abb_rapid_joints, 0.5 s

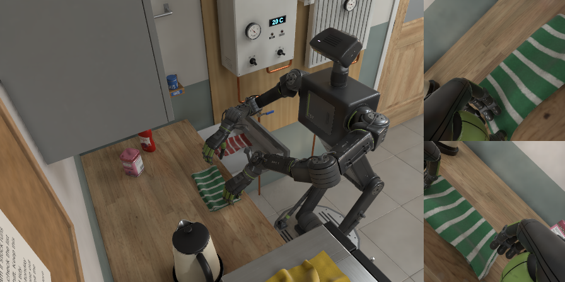R joints 29 42 -28 118 33 -72 27, 512 -196 968, 20 6 -98, 94 26 21, 50, tips 15 15 125, 21 79 125, 4 79 125, -13 80 122, -28 82 109. L joints 93 20 -114 99 42 -59 92, 536 18 927, 8 -2 -100, -98 16 -8, 22, tips 15 -30 124, 21 -67 125, 4 -66 125, -13 -63 122, -28 -66 109. Torso joints 465. Base. Camera 939 875 2002, -28 -73 -62, -90 43 -9
T_ROB_R: MoveAbsJ [28.6,41.5,-27.8,118.3,33.4,-72.0,26.7], vmax, fine, tool0;
T_ROB_R: g_MoveTo 49.7;
T_ROB_R: Set_thumb [14.9,14.6,124.6];
T_ROB_R: Set_index [21.2,79.3,125.2];
T_ROB_R: Set_middle [4.1,79.4,125.5];
T_ROB_R: Set_ring [-12.5,79.5,121.8];
T_ROB_R: Set_little [-27.6,81.8,109.4];
T_ROB_L: MoveAbsJ [92.8,20.2,-114.2,99.0,42.5,-59.1,91.7], vmax, fine, tool0;
T_ROB_L: g_MoveTo 21.5;
T_ROB_L: Set_thumb [15.1,-29.8,123.8];
T_ROB_L: Set_index [21.1,-66.7,125.0];
T_ROB_L: Set_middle [4.0,-65.9,125.1];
T_ROB_L: Set_ring [-12.9,-63.1,122.1];
T_ROB_L: Set_little [-27.9,-65.8,109.1];
Set_torso [465.1];
Set_base [0.0,0.0,0.0];

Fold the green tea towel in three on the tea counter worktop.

T_ROB_R: MoveAbsJ [28.6,41.6,-27.8,118.4,33.4,-72.0,26.8], vmax, fine, tool0;
T_ROB_R: g_MoveTo 50.0;
T_ROB_R: Set_thumb [15.0,14.4,124.6];
T_ROB_R: Set_index [21.1,79.5,125.2];
T_ROB_R: Set_middle [4.1,79.5,125.4];
T_ROB_R: Set_ring [-12.5,79.7,121.8];
T_ROB_R: Set_little [-27.6,81.9,109.4];
T_ROB_L: MoveAbsJ [92.8,19.6,-114.2,97.5,43.9,-58.7,90.3], vmax, fine, tool0;
T_ROB_L: g_MoveTo 0.0;
T_ROB_L: Set_thumb [17.6,-56.4,114.6];
T_ROB_L: Set_index [20.4,-50.2,120.9];
T_ROB_L: Set_middle [4.0,-55.8,122.3];
T_ROB_L: Set_ring [-12.8,-58.7,122.0];
T_ROB_L: Set_little [-27.9,-60.4,109.0];
Set_base [-0.1,0.0,0.0];
